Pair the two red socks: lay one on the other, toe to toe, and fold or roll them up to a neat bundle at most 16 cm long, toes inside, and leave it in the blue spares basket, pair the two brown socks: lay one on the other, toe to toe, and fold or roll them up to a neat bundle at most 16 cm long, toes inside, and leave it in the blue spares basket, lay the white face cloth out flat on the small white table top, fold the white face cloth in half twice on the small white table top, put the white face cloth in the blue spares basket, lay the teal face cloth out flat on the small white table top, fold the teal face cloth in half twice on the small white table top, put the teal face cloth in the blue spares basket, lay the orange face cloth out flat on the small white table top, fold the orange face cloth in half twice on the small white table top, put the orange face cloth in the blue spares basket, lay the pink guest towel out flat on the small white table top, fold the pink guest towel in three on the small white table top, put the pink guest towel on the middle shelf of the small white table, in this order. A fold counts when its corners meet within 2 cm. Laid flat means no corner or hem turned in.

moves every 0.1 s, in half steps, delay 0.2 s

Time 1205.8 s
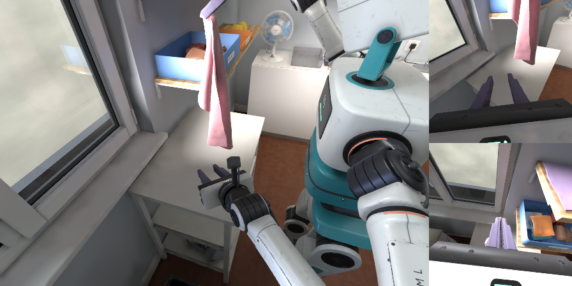C541 R493529426431567527533496594004e575526465 L492626364464550579591499542040e550584243

hold
hold
hold
hold
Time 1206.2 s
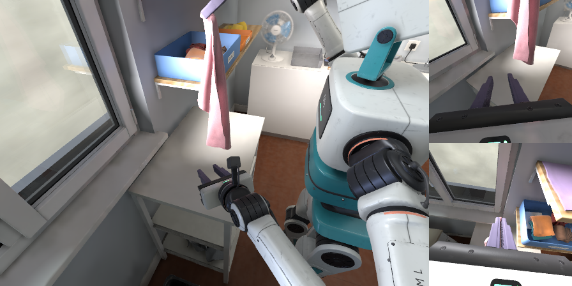C541 R493529426431567527533496594004e575526465 L492626364464550579591499542040e550584243

hold
hold
hold
hold
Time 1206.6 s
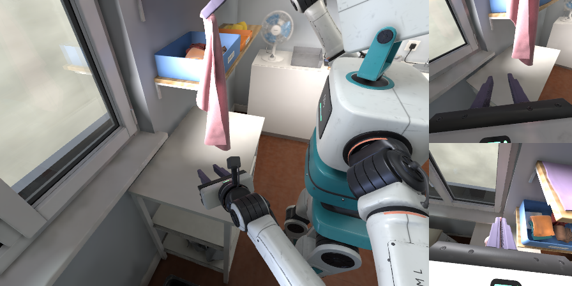C541 R493529426431567527533496594004e575526465 L492626364464550579591499542040e550584243

hold
hold
hold
hold
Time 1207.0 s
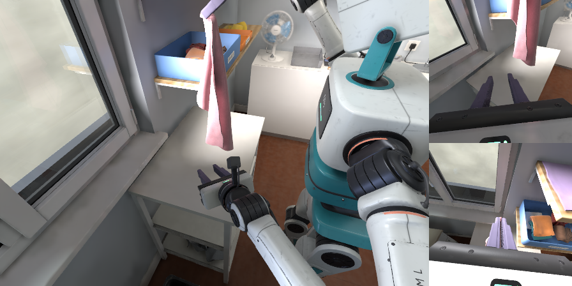C541 R493529426431567527533496594004e575526465 L492626364464550579591499542040e550584243

hold
hold
hold
hold
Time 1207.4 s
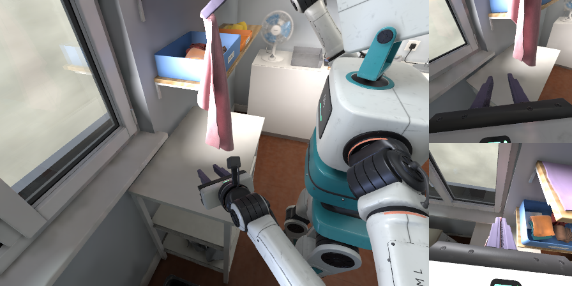C541 R493529426431567527533496594004e575526465 L492626364464550579591499542040e550584243

hold
hold
hold
hold
